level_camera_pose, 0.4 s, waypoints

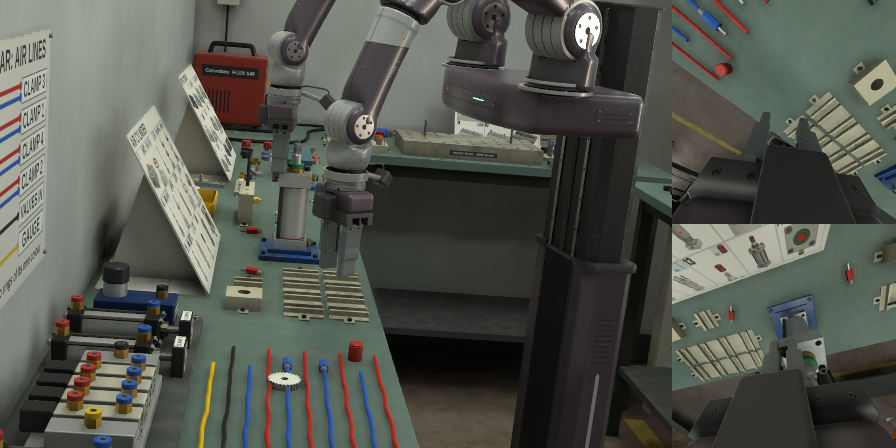R -78 359 2020, 0 100 0, 5 0 100, 12. L 41 432 1595, 0 100 0, -57 0 82, 39. Base. Camera 543, 2 22 97, 100 -9 0
R480590755500600500505500600012 L510608649500600500443500582039 B500500500

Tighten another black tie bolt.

R481590754499600500443499582027
